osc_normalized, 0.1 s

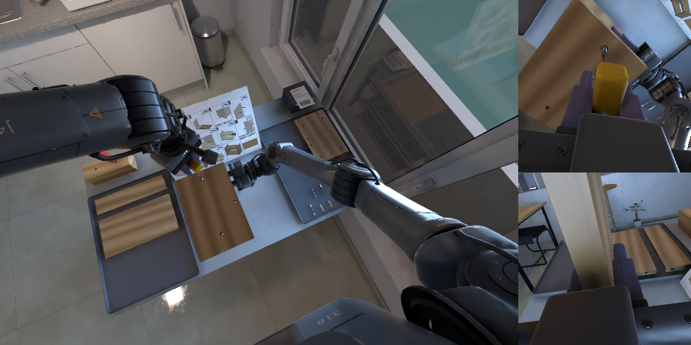R 466 38 207, 0 100 2, 100 0 0, 20. L 465 56 433, 0 0 -100, 54 -84 0, 26. Base. Camera 209 -21 962, 30 -13 -94, -40 -92 0

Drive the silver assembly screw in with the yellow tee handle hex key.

[0.000, 0.000, 0.000, 0.000, 0.000, 0.000, 0.99, -0.001, -0.001, -0.007, 0.000, 0.000, 0.000, 1.00, 0.000, 0.000, 0.000]
